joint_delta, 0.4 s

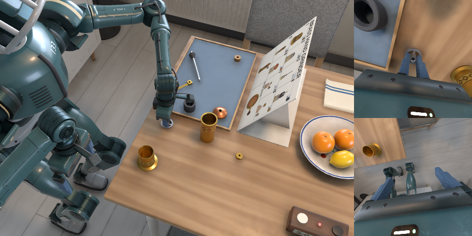R joints 107 60 -79 123 -68 107 -112, 340 -230 1020, 0 0 -100, 0 -100 0, 110. L joints 81 41 -97 105 80 -79 72, 434 159 772, 0 -1 -100, 12 -99 1, 17. Torso joints 304. Base. Camera 727 -552 1843, -20 56 -81, 94 33 0

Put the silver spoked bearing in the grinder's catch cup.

L531508525518534462502491 B500500500
